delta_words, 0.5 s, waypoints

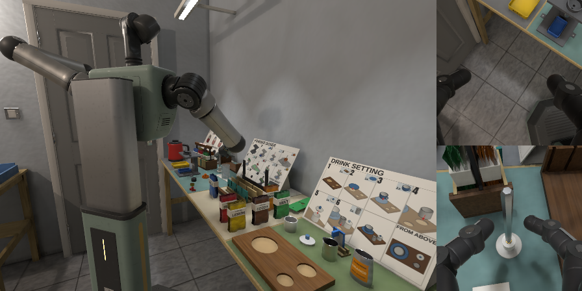R 14 372 1519, -29 59 76, 92 -6 40, 30, tips 0 -25 145, 23 103 129, 0 23 147, -23 103 129. L -615 45 1358, 36 77 53, 83 0 -56, 77, tips 0 48 145, 23 -102 129, 0 -46 146, -23 -102 129. Base. Camera 1296, 0 19 98, 100 1 0

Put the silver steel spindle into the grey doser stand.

R left 2 down 8 away 4 tipaway 0 close 4t500502500i500499500m500497500r500499500 L right 0 open 1t500500500i500501500m500500500r500501501 B500500500
